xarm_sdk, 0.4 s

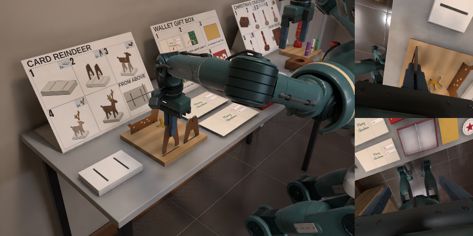R 287 -26 278, 0 0 -100, 0 -100 0, 110. L 343 462 93, 0 0 -100, 99 14 0, 3. Base. Camera -265 964 615, 65 -56 -52, -65 -76 1
right.set_servo_cartesian([287.1, -26.3, 278.4, -180.0, 0.0, 0.0])
right.set_gripper_position(850)
left.set_servo_cartesian([343.3, 461.7, 92.9, -180.0, 0.0, 98.2])
left.set_gripper_position(26)
base.move(0.0, 0.0, 0.0)

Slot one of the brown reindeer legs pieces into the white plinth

right.set_servo_cartesian([287.1, -26.4, 278.4, -180.0, 0.0, 0.0])
left.set_servo_cartesian([347.1, 482.9, 131.8, -180.0, 0.1, 113.6])
left.set_gripper_position(0)
base.move(-0.2, -0.1, 0.0)
